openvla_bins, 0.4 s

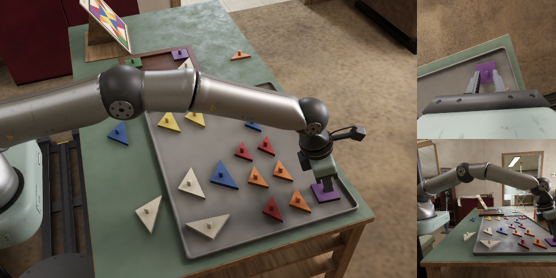R 280 100 936, 36 65 67, 5 71 -71, 28. Base. Camera 800, -5 -70 -71

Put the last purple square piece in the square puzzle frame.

129 137 138 128 128 128 65 128 128 128
